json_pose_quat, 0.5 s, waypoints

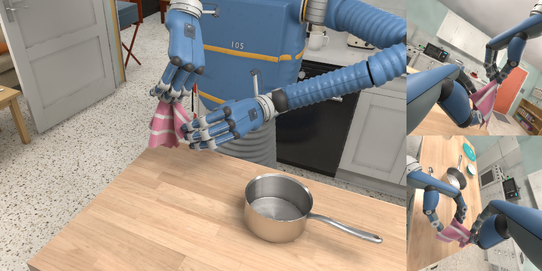R 671 -10 278, 19 -44 -88, 70 68 -19, 0, tips 28 70 197, 37 94 199, 7 85 200, -22 84 194. L 644 51 163, 39 -85 -36, -90 -27 -34, 60, tips 26 -32 198, 37 -117 199, 7 -118 200, -22 -119 194. Camera 1427 462 737, -74 -36 -57, -43 90 1
{"right": {"position": [0.671, -0.010, 0.278], "rotation": [0.175, 0.357, 0.901, -0.175], "gripper": 0.000, "thumb": [0.028, 0.070, 0.197], "index": [0.037, 0.094, 0.199], "middle": [0.007, 0.085, 0.200], "ring": [-0.022, 0.084, 0.194]}, "left": {"position": [0.644, 0.051, 0.163], "rotation": [0.214, 0.600, -0.565, 0.525], "gripper": 0.060, "thumb": [0.026, -0.032, 0.198], "index": [0.037, -0.117, 0.199], "middle": [0.007, -0.118, 0.200], "ring": [-0.022, -0.119, 0.194]}}

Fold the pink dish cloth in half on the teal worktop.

{"right": {"position": [0.671, -0.012, 0.342], "rotation": [0.175, 0.357, 0.901, -0.176], "thumb": [0.030, 0.099, 0.184], "index": [0.036, 0.078, 0.194], "middle": [0.008, 0.075, 0.195]}, "left": {"position": [0.637, 0.065, 0.138], "rotation": [0.215, 0.599, -0.565, 0.525], "thumb": [0.027, -0.032, 0.198]}}
